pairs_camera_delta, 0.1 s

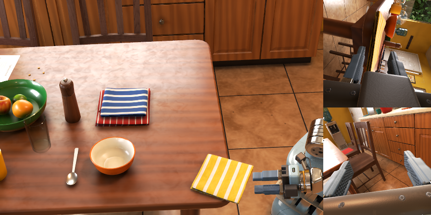R 726 -451 2038, -83 -27 48, 55 -49 67, 94. L 288 227 1534, -97 7 24, -20 -80 -57, 44. Camera 1195, -4 -76 -64

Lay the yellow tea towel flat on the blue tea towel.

R: position x=+0 y=+0 z=+0 rotation rx=+0.0 ry=+0.0 rz=+0.1 | L: position x=-15 y=+4 z=+13 rotation rx=+3.2 ry=-4.2 rz=+5.6
